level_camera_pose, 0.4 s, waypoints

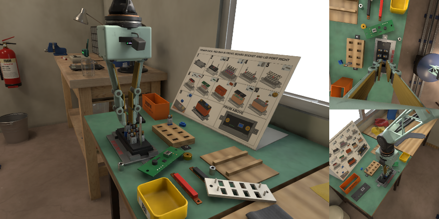R -102 230 580, 0 100 0, -88 0 -48, 15. Camera 325, 1 34 94, 100 -2 0
R475558395500600500412500452015

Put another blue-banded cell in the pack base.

R474559395500600500413500451008
